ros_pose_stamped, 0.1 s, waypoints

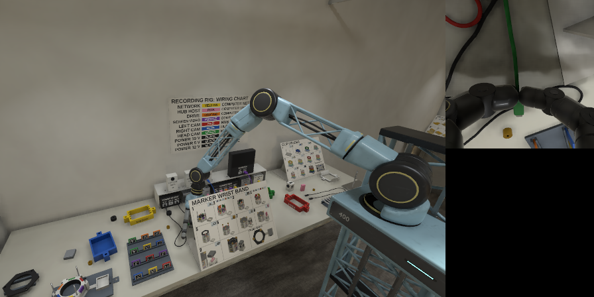R 519 -585 833, 21 11 -97, 35 92 18, 0, tips 0 -14 158, 30 108 170, 0 9 160, -30 105 171. Base. Camera 783 259 1636, -42 -82 -39, -90 43 5
pose: {position: {x: 0.5191, y: -0.5855, z: 0.8333}, orientation: {x: 0.186, y: 0.976, z: 0.073, w: 0.092}}
gripper: {position: 0.0000}
thumb: {thumb_x: 0.0000, thumb_y: -0.0137, thumb_z: 0.1576}
index: {index_x: 0.0303, index_y: 0.1078, index_z: 0.1703}
middle: {middle_x: 0.0000, middle_y: 0.0087, middle_z: 0.1600}
ring: {ring_x: -0.0303, ring_y: 0.1051, ring_z: 0.1714}
base: {forward: 0.0000, left: 0.0000, turn_left: 0.000}

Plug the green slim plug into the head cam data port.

pose: {position: {x: 0.5203, y: -0.5849, z: 0.8450}, orientation: {x: 0.186, y: 0.976, z: 0.069, w: 0.091}}
gripper: {position: 0.0005}
thumb: {thumb_x: 0.0000, thumb_y: -0.0125, thumb_z: 0.1566}
index: {index_x: 0.0303, index_y: 0.1158, index_z: 0.1643}
middle: {middle_x: 0.0000, middle_y: 0.0058, middle_z: 0.1587}
ring: {ring_x: -0.0303, ring_y: 0.1089, ring_z: 0.1693}
base: {forward: 0.0000, left: 0.0000, turn_left: 0.001}
